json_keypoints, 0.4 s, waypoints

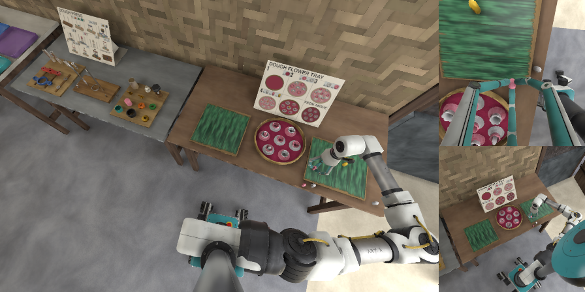R 449 -433 81, 0 0 -100, -82 57 0, 13, tips 0 -11 200, 11 7 201, -13 8 202. Base. Camera 54 0 1077, 38 8 -92, 20 -98 -1
{"arm": {"points": [449.3, -433.1, 201.1, 462.3, -442.7, 81.1, 435.2, -423.9, 81.2], "thumb": [0.0, -11.2, 200.4], "index": [10.6, 6.6, 200.6], "middle": [-12.7, 7.8, 201.6]}, "base": [0.0, 0.0, 0.000]}

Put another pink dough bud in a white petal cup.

{"arm": {"points": [489.6, -412.2, 222.5, 497.0, -418.1, 102.5, 480.6, -406.5, 102.6], "thumb": [0.0, -4.3, 198.0], "index": [4.7, 1.2, 198.4], "middle": [-6.5, 2.6, 199.3]}, "base": [0.0, 0.2, 0.000]}
